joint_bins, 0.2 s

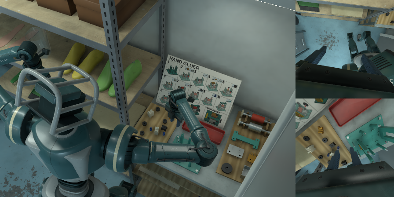R joints 57 73 -60 113 -99 92 -111, 393 -351 148, -1 0 -100, -51 -86 0, 32. L joints 129 60 -74 129 -40 112 -118, 229 221 432, 0 0 -100, -34 -94 0, 110. Torso joints 387. Base. Camera -451 -490 1421, 59 20 -79, 29 -96 -2

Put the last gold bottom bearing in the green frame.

130 106 126 107 119 131 148 75 128 128 128 128 128 128 128 255 128 128 128 128
